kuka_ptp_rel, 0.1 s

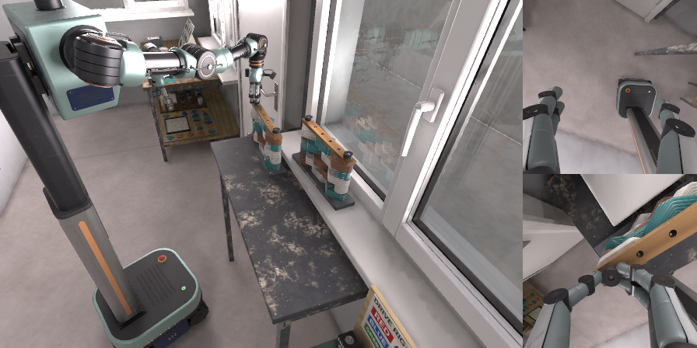R joints 68 -15 24 -6 -92 158, 680 -77 201, 0 -1 -100, -82 -58 0, 19, tips 0 -19 146, 12 17 146, -12 18 146. L joints 5 23 112 25 -115 99, 424 327 123, 0 0 -100, 0 -100 0, 126, tips 0 75 145, 12 -74 147, -12 -74 147. Torso joints 892. Base. Camera -111 -1030 782, 51 59 -62, 76 -65 0

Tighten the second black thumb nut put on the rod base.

R: GRIP(4.3)
